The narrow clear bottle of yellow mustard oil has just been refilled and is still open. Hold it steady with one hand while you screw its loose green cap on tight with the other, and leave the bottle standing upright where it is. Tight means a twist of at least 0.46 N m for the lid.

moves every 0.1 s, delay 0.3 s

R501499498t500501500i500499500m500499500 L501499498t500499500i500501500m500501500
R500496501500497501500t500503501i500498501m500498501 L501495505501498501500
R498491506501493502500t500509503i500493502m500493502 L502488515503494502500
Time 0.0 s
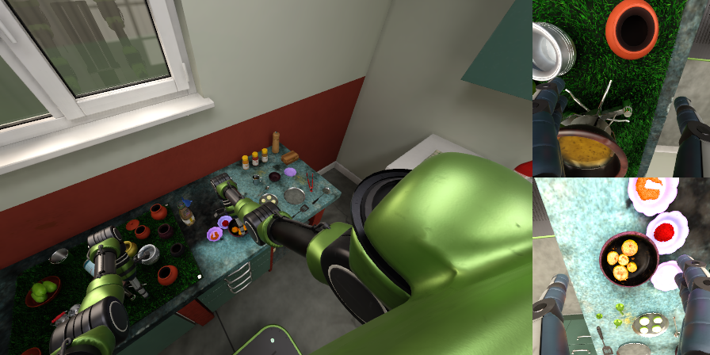C547 R464718379500600500442500581126t500425646i512574647m488574647e501632327 L374718315500600500558500419126t500575645i512426647m488426647e412632263

R495484514502487503500t500504500i500496500m500496500 L502477530506489503500t500498501i500502501m500502501
R492478520503481503500t500503499i500497499m500497499 L504467542509484505500t500492503i500506502m500506502
R490473526504475504500t500506498i500495499m500495499 L506458550512480506500t500498501i500502501m500502501
R489470529505471505500t500506501i500496501m500496501 L510454554515478507500t500490503i500508502m500508502
R489467532505469505500t500501499i500498499m500498499 L513453555517476508500t500500498i500501499m500501499
R489466532505469505500t500504499i500492499m500492499 L516455554519476509500t500500498i500501499m500501499
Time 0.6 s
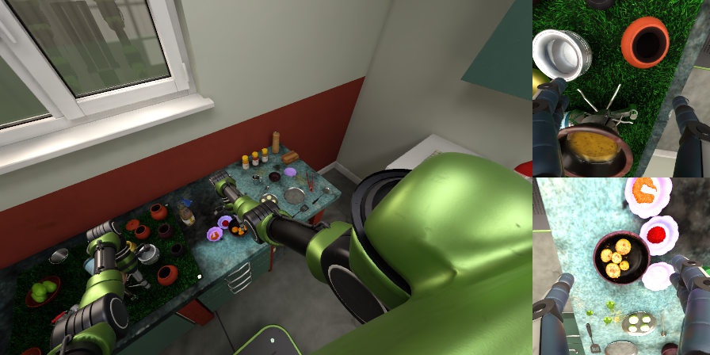C547 R462714384497600502431497572119t500432646i512567647m488567647e500630329 L375712324496600506567507427123t500570647i512430648m488430648e412631265

R489465532505468504500t500509499i500491499m500491499 L520458552521475509500t500502497i500500498m500500498
R489464533506468504500t500511500i500489500m500489500 L522461549522475509500t500498499i500502499m500502499
R489464532506468504500t500512500i500488500m500488500 L525463546524474509500t500496499i500503499m500503499
R490463532506468503500t500512500i500488500m500488500 L527464543525474508500t500495500i500504500m500504500
R491463531506467503500t500507500i500495500m500495500 L529464539526474508500t500498500i500501500m500501500
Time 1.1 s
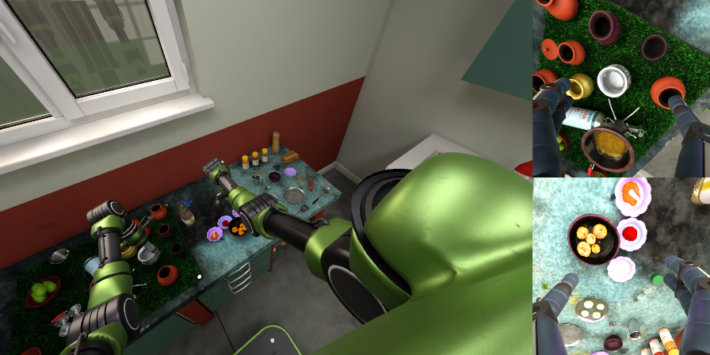C547 R457702397489599505408488537098t500442646i512557647m488557647e497625332 L379694346479595525585530456117t500568646i512434647m488434647e420635264

R491461531506467502500t500508500i500494500m500494500 L530464536526475507500t500491502i500507501m500507501
R491461530506467502500t500503500 L531464532527475506500t500499500i500502500m500502500
R491461529506467501500t500508500i500493500m500493500 L533463529528476505500t500494501i500504501m500504501
R491460529507467501500t500518497i500485499m500485499 L533462525529476503500t500503499i500499499m500499499
R492460528507467500500t500505500i500496500m500496500 L534461521530477503500
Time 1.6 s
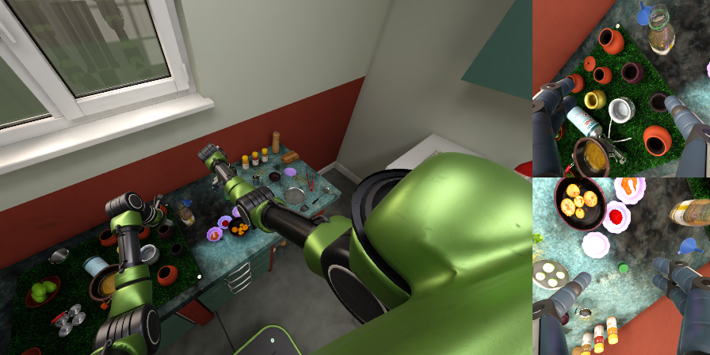C547 R453687410482598505402482493071t500456646i512544647m488544647e496620335 L389680364457580542588547500103t500560646i512440647m488440647e431642260

R492459528508468500500t500494500i500503500m500503500 L533461518531479502500
R493459527508468499500 L533460515532480501500i500499500m500499500
R493459526509468499500 L533460512532482500500
R493458526509467498500 L532460510533484499500
R493459524510468498500 L531460508532486499500
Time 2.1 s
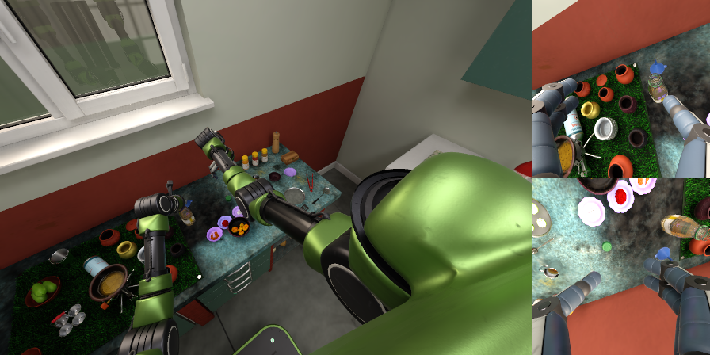C547 R449672422479598505415484450059t500462645i512538647m488538647e495616339 L401665374438559552579542546105t500562646i512440646m488440646e441647254

R493461523509470497500 L528462506531489499500
R494465519509474498500 L524465504528492499500
R495472515508479498500 L519472502524495499500
R497480510506485499500 L513480500517497499500
L508488499
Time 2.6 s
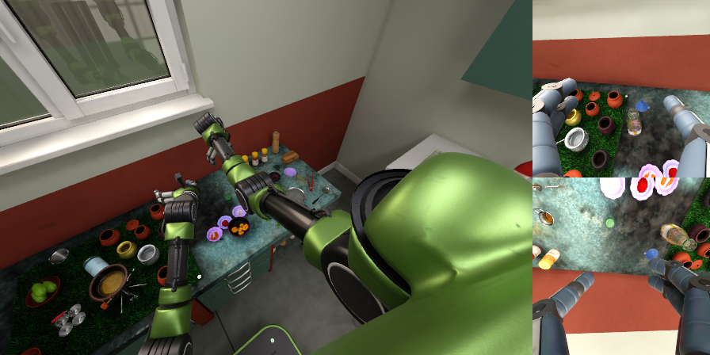C547 R446657432479598507444494417066t500458645i512540647m488540647e495611342 L413649378427536558566515574106t500562646i512439647m488439647e448650249

hold
hold
hold
hold
hold
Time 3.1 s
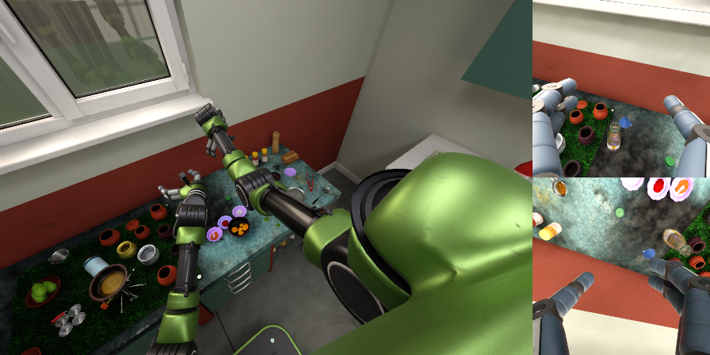C547 R445651436479597509459500409066t500458645i512540647m488540647e495611343 L417643379425526561563500577106t500562646i512439647m488439647e449651247

hold
R500498496 L499499497
hold
R500498496 L499499497
hold
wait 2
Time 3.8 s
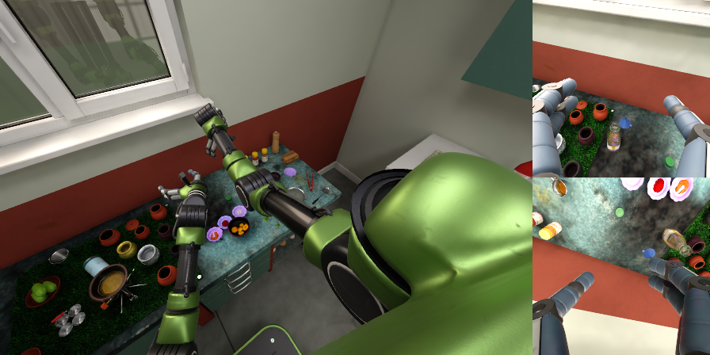C547 R445650436479597509459500409066t500458645i512540647m488540647e495611342 L417643379425526561563500577106t500562646i512439647m488439647e449651247

R500500498 L500500498
R500503498e499501502 L500504498e499504501
R500509498e499506502 L500509498e499509502
R500514498e499512502 L500515498e499516502
R500520498e499518502 L500520498e499521502
R500524498e499522502 L500525499e499525502
R500530498e499525501 L500530499e499527501
R501533498e499526501 L500533499e499528500
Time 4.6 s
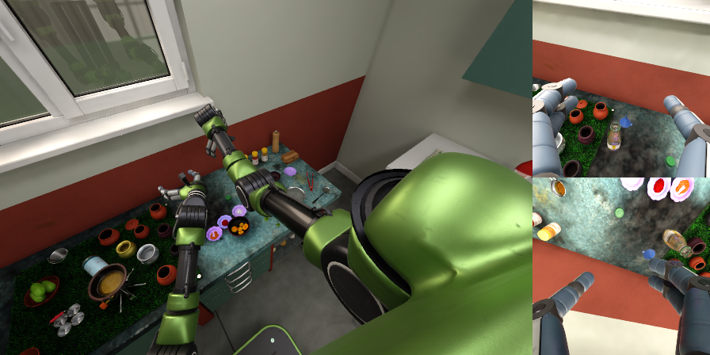C547 R445651436479597509459500409066t500458645i512540647m488540647e495612342 L417643379425526561563500577106t500562646i512439647m488439647e449652247

R501531498e499525501 L500531498e499528501
R501529498e499525501 L500529498e499528501
R500527498e499525502 L500527498e499528502
R500527498e498525502 L500527498e499528502
R500527498e498525502 L500528498e499528502
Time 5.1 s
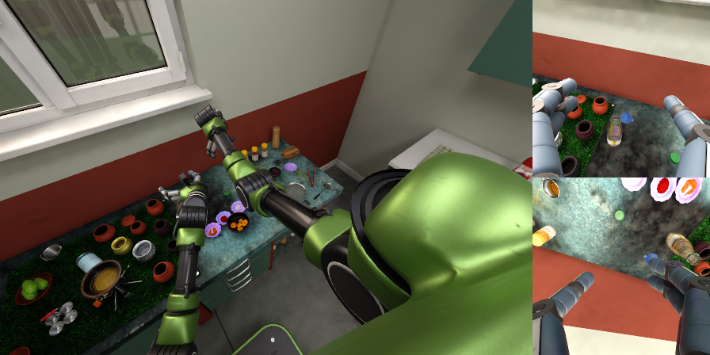C547 R445652436479597509459500409066t500458645i512540647m488540647e495613342 L417645379425526561563500577106t500562646i512439647m488439647e449652246

R500528498e499525501 L500529499e499528501
R500527498e499525501 L500528499e499528502
R500527498e499525502 L500527499e499528502
R500527498e499525502 L500527498e499528502
R500527498e499525502 L500527498e499528501
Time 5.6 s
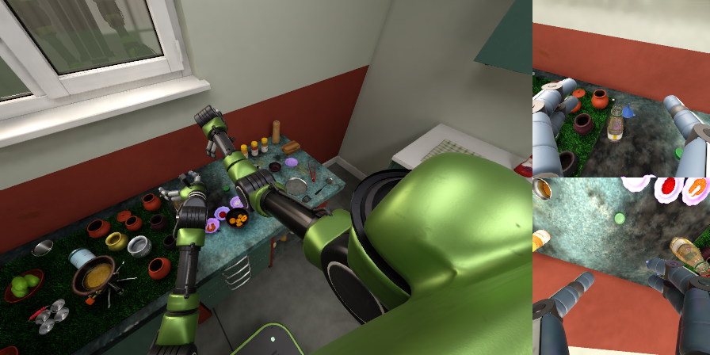C547 R445652436479597509459500409066t500458645i512540647m488540647e495613342 L417645379425526561563500577106t500562646i512439647m488439647e449652246

R500526498e499525502 L500527498e499528501
R500528498e499525502 L500528499e499528502
R500527498e499525502 L500527499e499528502
R501527498e499525502 L500527499e499528502
R501527498e499525502 L500527498e499528501
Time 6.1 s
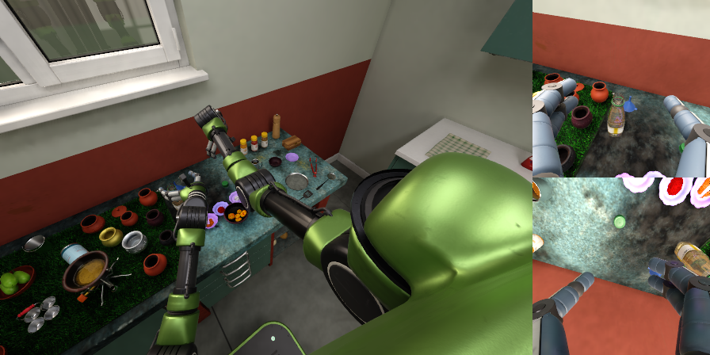C547 R445652436479597509459500409066t500458645i512540647m488540647e495613342 L417645379425526561563500577106t500562646i512439647m488439647e449652246

R501526498e499525502 L500527498e499528501
R500527498e499525502 L500528498e499528501
R500527498e499525502 L500528499e499528502
R500527498e499525502 L500528499e499528502
R500526498e499525502 L500527499e499528502
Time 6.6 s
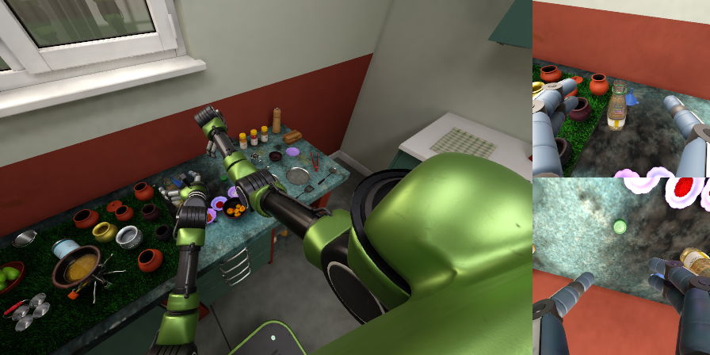C547 R445652436479597509459500409066t500458645i512540647m488540647e495613342 L417645379425526561563500577106t500562646i512439647m488439647e449652246

R500527498e499525502 L500527499e499528501
R500527498e499525502 L500527498e499528501
R500527498e499525502 L500527498e499528501
R500527499e499525502 L500527498e499528501
R500527499e499525502 L500527499e499528502
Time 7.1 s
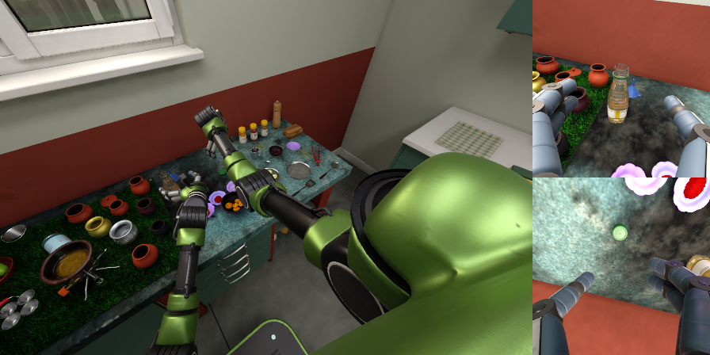C547 R445652436479597509459500409066t500458645i512540647m488540647e495613342 L417645379425526561563500577106t500562646i512439647m488439647e449652247

R500525499e499525502 L500526499e499528502
R501522498e499524502 L500522499e499528503
R501517498e499520502 L500517499e499523503
R501511498e499513502 L500511498e499516502
Re499505502 L500506498e499509502
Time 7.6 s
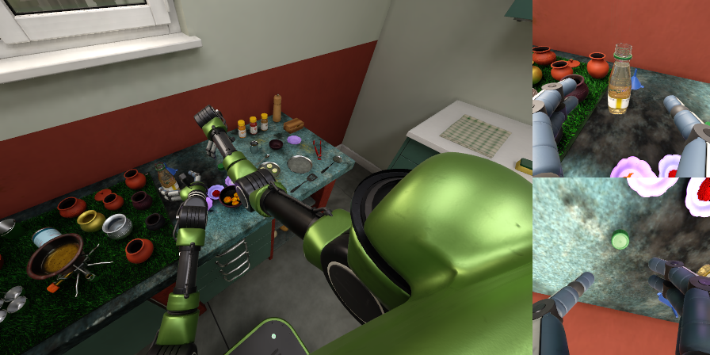C547 R445652436479597509459500409066t500458645i512540647m488540647e495613342 L417644379425526561563500577106t500562646i512439647m488439647e449652247

Le499503501
R500500498
hold
hold
R500504499 L495503503
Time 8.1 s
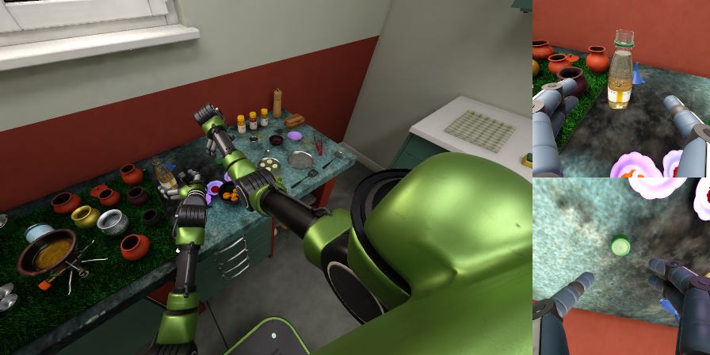C547 R445650436479597509459500409066t500458645i512540647m488540647e495611342 L417643379425526561563500577106t500562646i512439647m488439647e449651247

R500509499 L489507508t500499500
R500517499 L478515518
R500525499500500499500t500501500i500499500m500499500 L469522525t500497500i500504500m500504500
R500533499 L462526532t500494501i500505501m500505501
R500536499 L458527533t500497500i500503500m500503500
R500534499t500504500i500497500m500497500 L460525531t500496500i500504500m500504500
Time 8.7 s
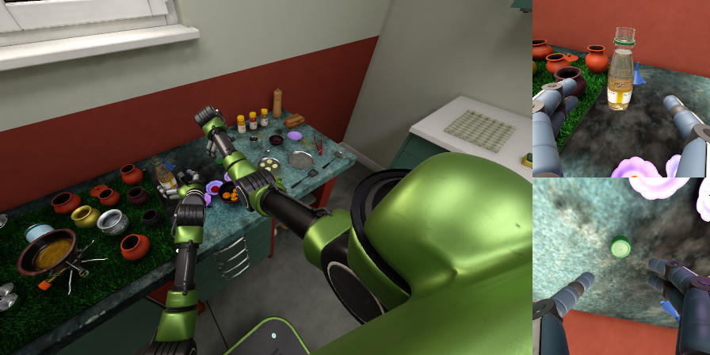C547 R445654436479597509459500409066t500458645i512540647m488540647e495612342 L413646382425526561563500577105t500561646i512439647m488439647e447649251

R500529499t500501500i500499500m500499500 L465521527t500497499
R501521498t500504500i500497500m500497500 L474515519t500496500i500504500m500504500
R501514498t500500501i500499500m500499500 L483509512i500502500m500502500
R501508498t500500501i500500499m500500499 L491504506t500489500i500508500m500508500
Rt500499500i500501500m500501500 Lt500497500i500501500m500501500
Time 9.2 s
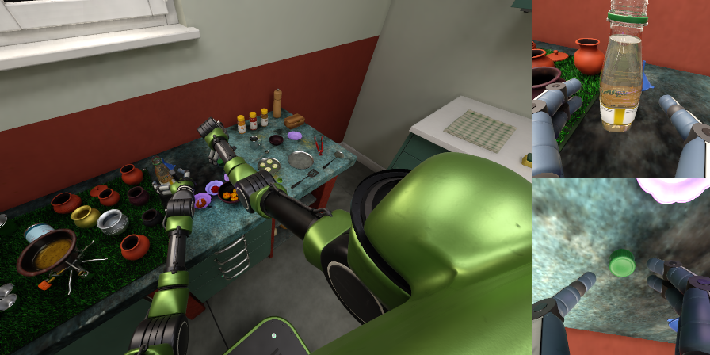C547 R445667436480598509459500409061t500460645i512539647m488539647e495613342 L398656395425526561563500577093t500555645i512445647m488445647e442643262

Lt500491500i500507500m500507500
Lt500505500i500498500m500498500
hold
hold
hold
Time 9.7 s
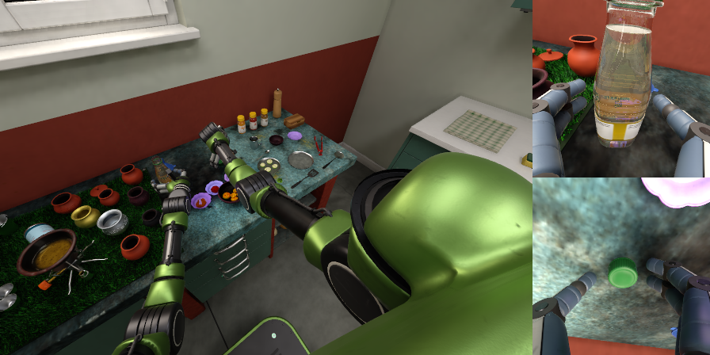C547 R445670436480598509459500409061t500461646i512538646m488539647e495613342 L395657397425526561563500577078t500546646i512451647m488451647e440641264

hold
L501499500
Ri500501501
hold
hold
L500500499
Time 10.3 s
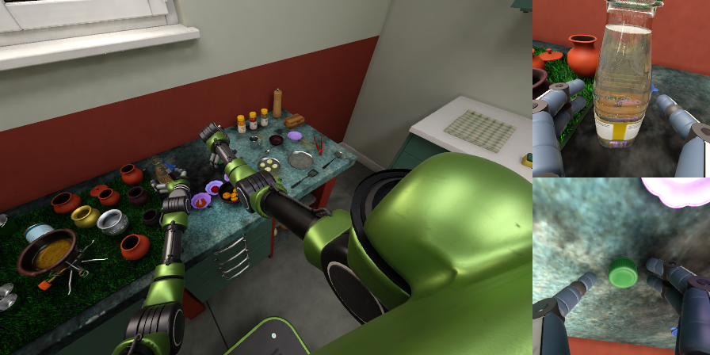C547 R445670436480598509459500409061t500461646i512538646m488539647e495612342 L395657398425526561563500577087t500552646i512449647m488449647e440641264

hold
Ri500502500
Rt500508500i500492500m500492500 Lt500492500i500508500m500508500
Rt500512500i500488500m500488500 Lt500489500i500511500m500511500
Rt500512500m500488500 Lt500489500i500511500m500511500
Rt500512500i500488500m500488500 Lt500488500i500511500m500511500
Rt500507500i500487500m500489500 Lt500488500i500512500m500512500
Rt500505500i500493500m500495500 Lt500488500i500512500m500512500
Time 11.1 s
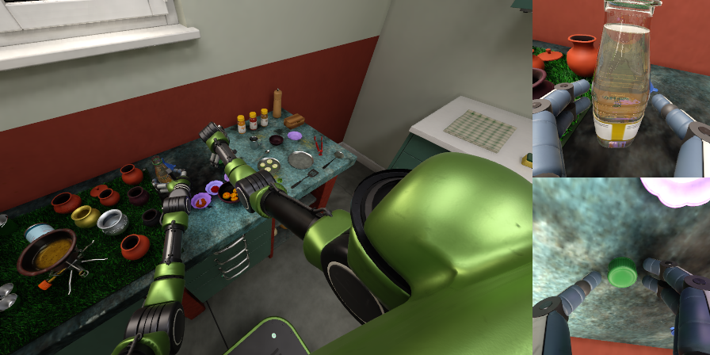C547 R445669436480598509459500409042t500471646i512531647m488529647e495612342 L395658398425526561563500577068t500543646i512458647m488458647e440641264

Rt500500499i500494500m500500499 Lt500499499i500501499m500501499
Rt500511496i500493497m500492497 Lt500490497i500507498m500507498
Rt500521492i500485495m500484495 Lt500480493i500515496m500515496
R501500499t500528488i500479492m500478492 Lt500475492i500520495m500520495
R501496498500498500500t500526489
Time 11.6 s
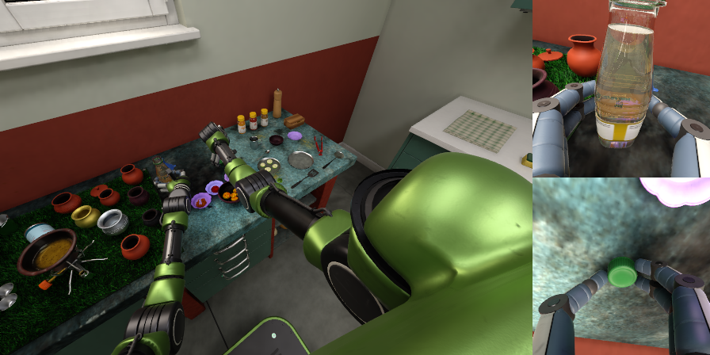C547 R445669436480598509459500409030t500476645i512524647m488523646e495612342 L395658398425526561563500577051t500534645i512466647m488465647e440641264

R501489498500496500500i500479492m500478492 L501500498t500475493i500523495m500523495
R499476497501493500500t500524489 L500501498
R495460495501488501500
R488448489501483501500
R480441484500479501500 L501501498
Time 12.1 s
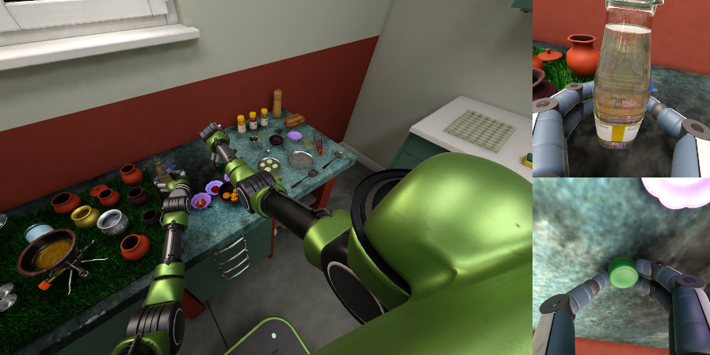C547 R445667436480598508462500408027t500479644i512524646m488522646e496613341 L395658398425526561564500577046t500530644i512467646m488467646e440641264

R473438478500476500500
R468437474500475500500
R465437472500474500500
R464438471500474500500
R463442470500474500500
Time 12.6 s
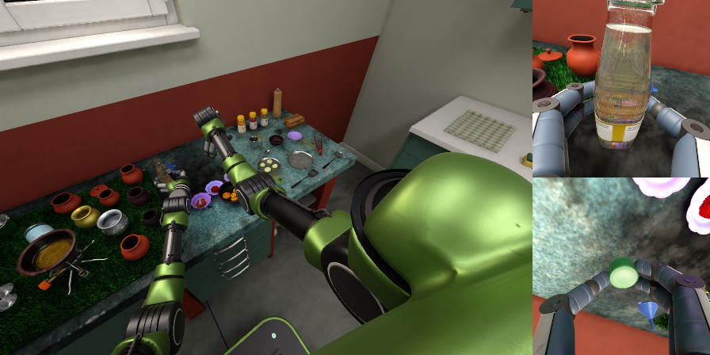C547 R437646430478597503488500401027t500479644i512524646m488522646e494613341 L395658398425525561564500577046t500531644i512467646m488467646e440641264

R460448469500474500500
R456460465500473500500
R452473462499473500500
R448485459499474500500
R446494458500474500500
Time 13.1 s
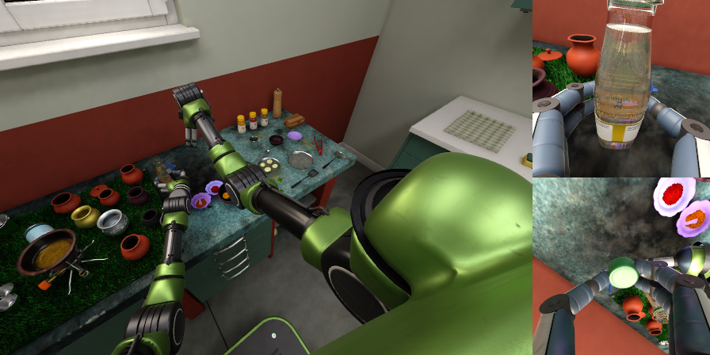C547 R422624419478597496523501403027t500479644i512524646m488522646e487604341 L395658398425526561563500577046t500531644i512467646m488467646e440641264

R449499460500476500500
R454501463500478501500
R463502470500482501500
R474502479500487501500
R484502487
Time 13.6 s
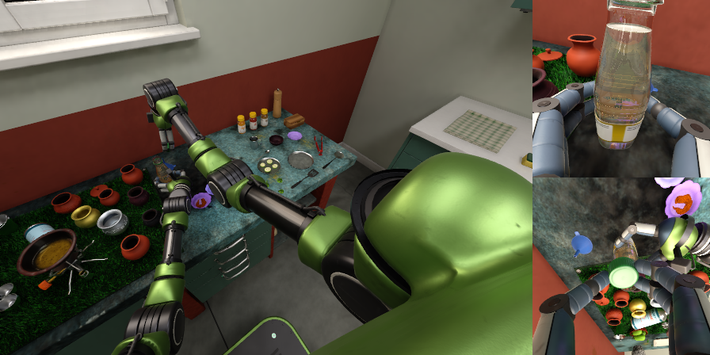C547 R402621403482598488554500416027t500479644i512524646m488522646e478598337 L395658398425526561563500577046t500531644i512468646m488467646e441641264

R493501493500496500500
hold
Rt500523490i500478492
hold
hold
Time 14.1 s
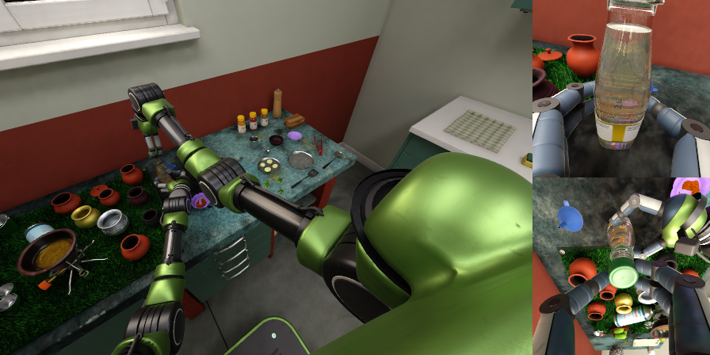C547 R395622398483598486564500423027t500479644i512524646m488522646e475595335 L395658398425526561564500577046t500531644i512468646m488467646e440641264

hold
hold
R501500500
hold
hold
R501499499
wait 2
R501500499
R501503498500500498500
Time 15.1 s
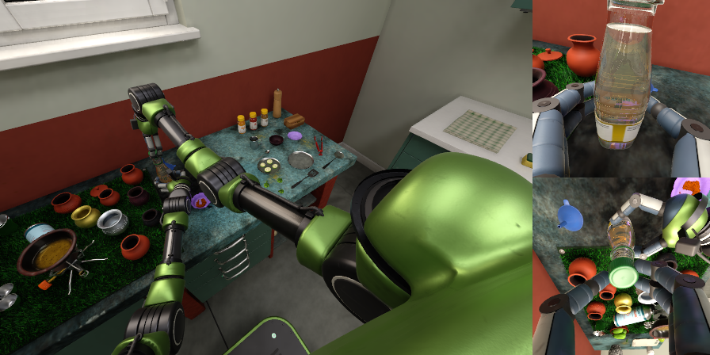C547 R395622398483598486564500423027t500479644i512524646m488522646e475595335 L395658398425526561564500577046t500531644i512468646m488467646e440641264

R500505498500500497500
R500506497500500496500
R500506497
R500507498
R501507499
R501507499
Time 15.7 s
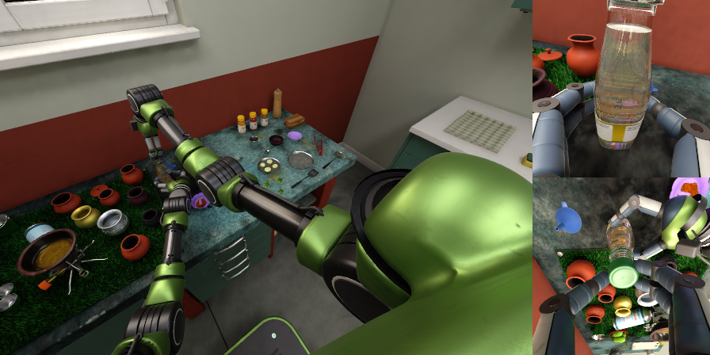C547 R395624398486598486564498423027t500479644i512524646m488522646e474594335 L395658398425526561564500577046t500531644i512468646m488467646e441641264

R501507499
R501506499
R501506499
R501506499
hold
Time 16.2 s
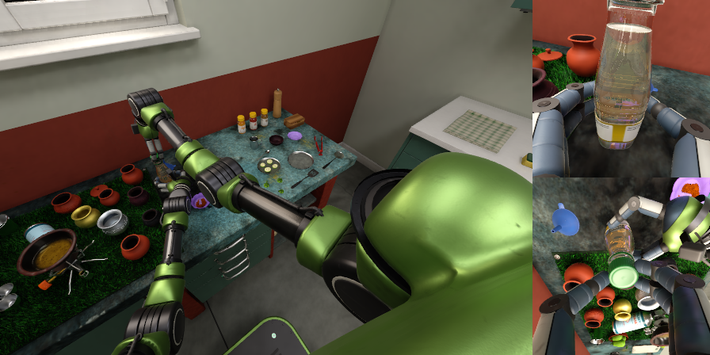C547 R395627398487598486564497423027t500479644i512524646m488522646e474595335 L395658398425526561564500577046t500531644i512468646m488467646e440641264

hold
hold
R501502499500513500500 L500502499
R501502499500526500500 L500503499
R502502498500541500500 L500504499
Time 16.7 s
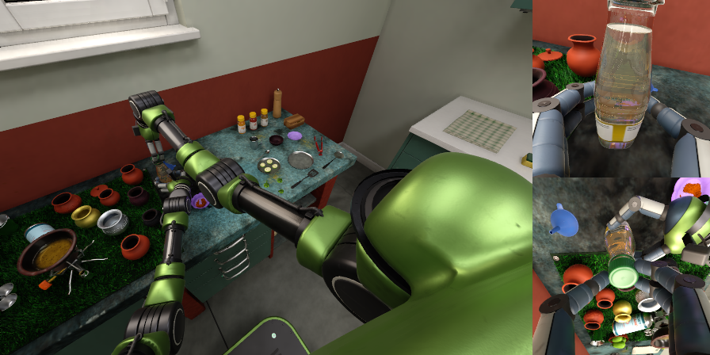C547 R395628398487598485564497423027t500479644i512523646m488522646e474595335 L395658398425526561564500577046t500531644i512468646m488467646e440641265

R502502498500550500500 L500505499
R502502498501556500500 L500506499
R502502498501558500500
R501502498501559500500 L500507499
R501502498501558500500
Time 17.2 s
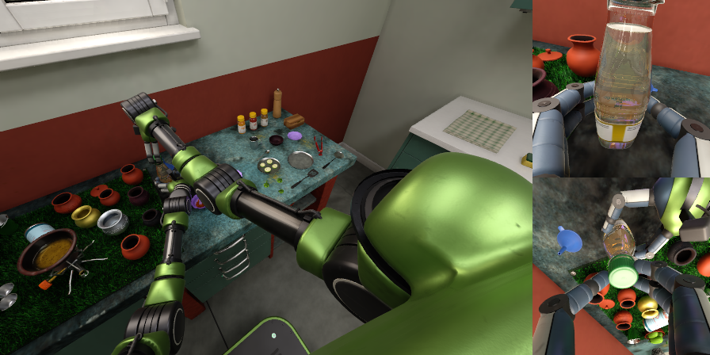C547 R395629398481598493520496402027t500479644i512523646m488522646e472598331 L395658398425525562564500577046t500531644i512468646m488467646e440641265

R501502498501553499500
R501502498501546499500t500521492i500481493m500480493
R502502498500533499500t500510497i500491497m500491497
Rt500499500i500500501m500501500
Rt500499500i500502500m500502500
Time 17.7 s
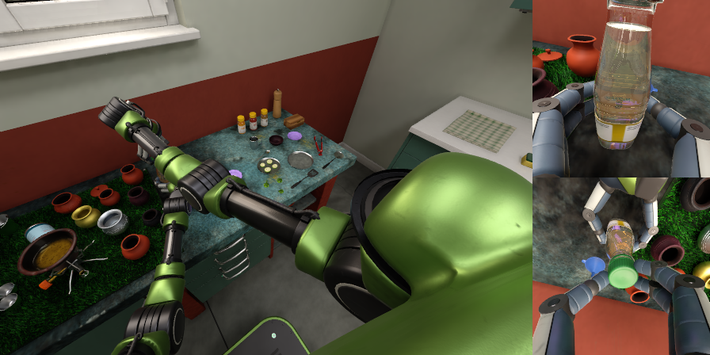C547 R395629399481598507449497414027t500479644i512523646m488522646e465586329 L395658398425525562564500577046t500530644i512468647m488467646e440641265

Rt500498500i500503500m500503500
Rt500497500i500504500m500504500
Rt500494500i500506500m500506500
Rt500494500i500504500
hold
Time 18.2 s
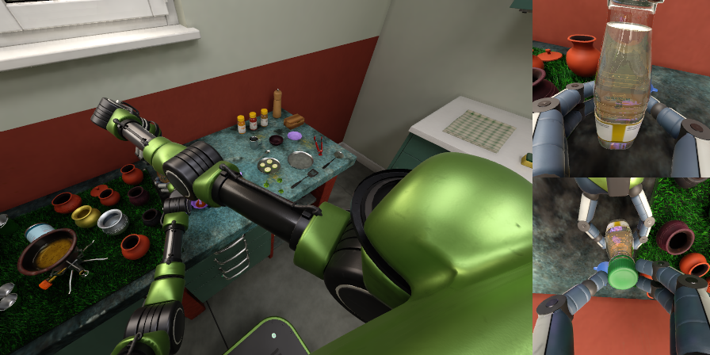C547 R395629398483598510436497424034t500475645i512526646m488525646e464577329 L395658398425525562564500577046t500530644i512468647m488467646e440641265

Lt500476493i500522494m500522494
hold
R501499499501493500500t500499500
R502499499501483501500
R502500499501473501500
R503500500501460502500
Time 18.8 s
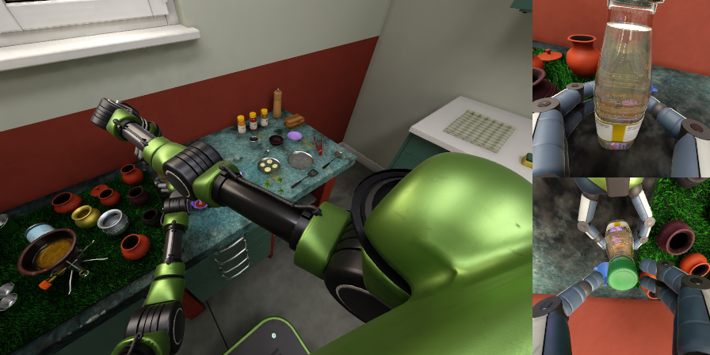C547 R395629398483598510436497424044t500469645i512530646m488530646e464578328 L395658398425525562564500577046t500531644i512468646m488467646e440641265

R502500500501448502500
R501500500502438502500
R500500501503435502500
R500499501503438502500
R500499502503446502500t500502500i500497500m500497500
